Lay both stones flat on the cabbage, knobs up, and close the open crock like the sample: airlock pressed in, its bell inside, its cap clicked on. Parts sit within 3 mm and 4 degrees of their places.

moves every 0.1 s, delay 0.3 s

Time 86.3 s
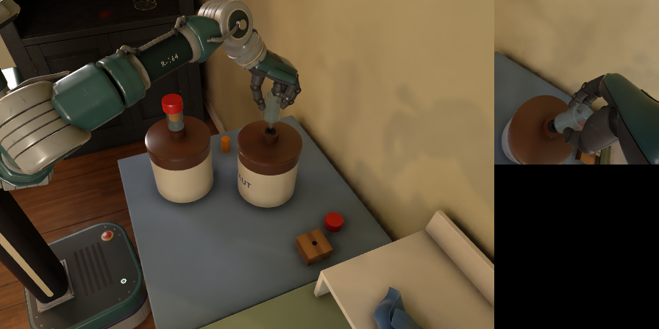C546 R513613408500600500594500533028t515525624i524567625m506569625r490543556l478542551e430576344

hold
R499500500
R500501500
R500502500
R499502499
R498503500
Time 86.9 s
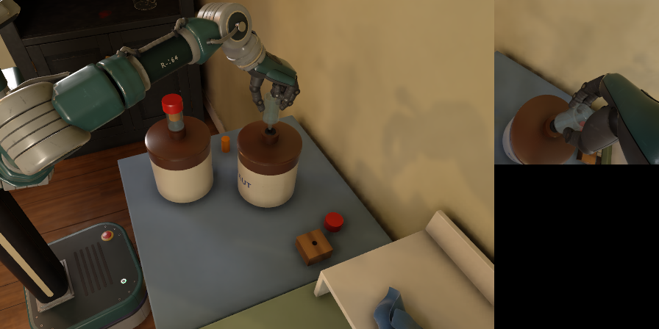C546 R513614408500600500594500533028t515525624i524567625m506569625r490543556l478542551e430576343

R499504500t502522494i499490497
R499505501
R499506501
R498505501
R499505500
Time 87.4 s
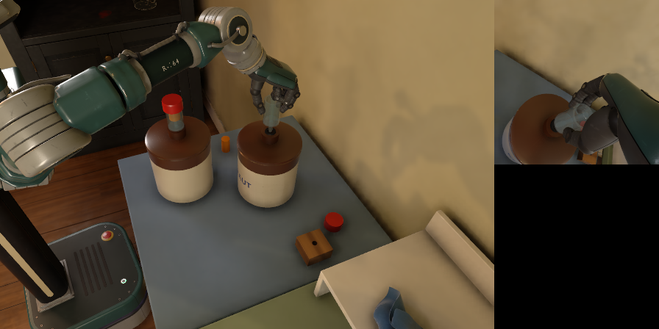C546 R513616408500600500594500533028t515525624i524567625m506569625r490543556l478542551e430576343

R499505500
R498505501
R498505501
R498505500
R498505500t502521494i498491498m500490496
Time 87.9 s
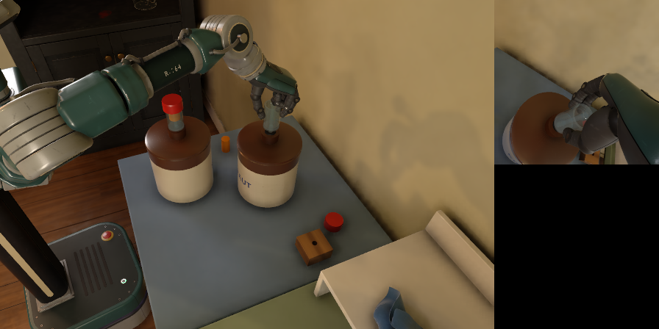C546 R513619408500600500594500533029t515524624i524567625m506569625r490543556l478542551e430577342

R498503501
R499501501
R499501500
Rt502522494i499490497m500489496
hold
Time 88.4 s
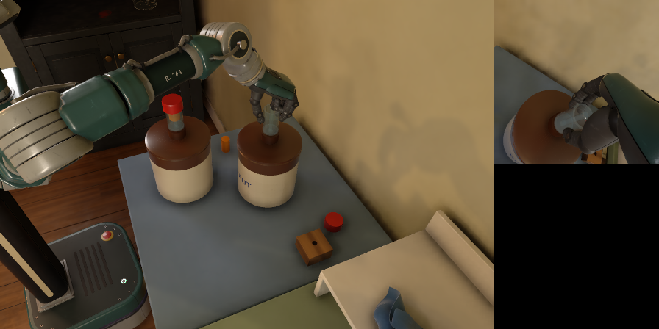C546 R513622408500600500594500533029t515524624i524567625m506569625r490543556l478542551e430578342

hold
R499502501
R499503501
R499504501
R499505501t502524493
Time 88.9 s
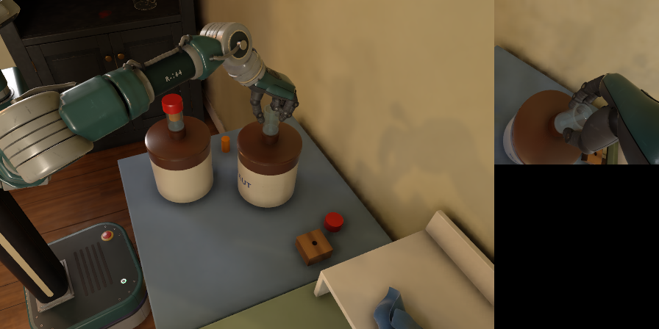C546 R513622408500600500594500533029t515524624i524567625m506569625r490543556l478542551e431578342

R499505500
R499506500
hold
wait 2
R499504500
R499502500
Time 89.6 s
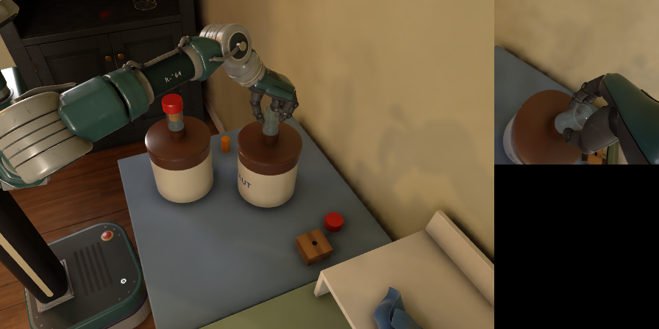C546 R513622408500600500594500533028t515524624i524567625m506569625r490543556l478542551e431578341

R499501501
R499499501
R499498501
R499497501
R499496500
hold
R498496500
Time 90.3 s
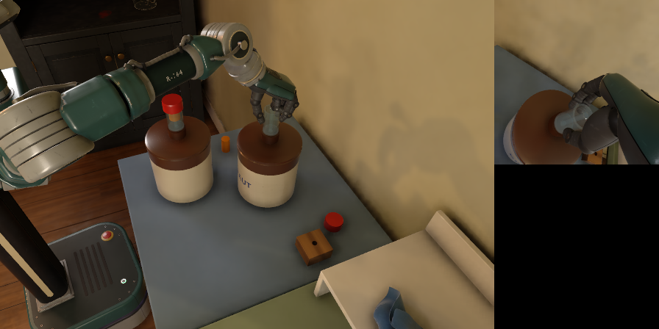C546 R513622408499600500594500533028t515524624i524567625m506569625r490543556l478542551e431578342

R498496501
hold
Rt503522493
hold
R498498500
R498500500
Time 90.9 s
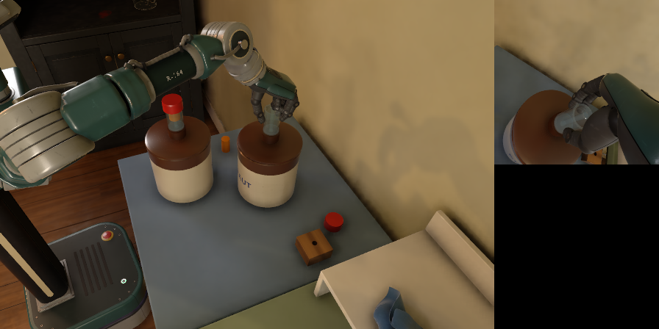C546 R513622408500600500594500533029t515524624i524567625m507569625r490543556l478542551e431578342

R498502500
R498503500
R498504500
R498504501
R498502501
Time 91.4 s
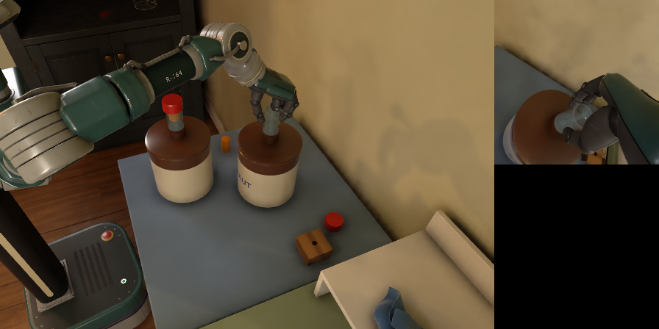C546 R513622408500600500594500533028t515525624i524567625m506569625r490543556l478542551e431578341

R497500501
Rt502523493i498489497m499488496
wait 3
Rt501512497i499494499m500494498
Rt500499500i501500500m500499500
Ri500501500m500501500
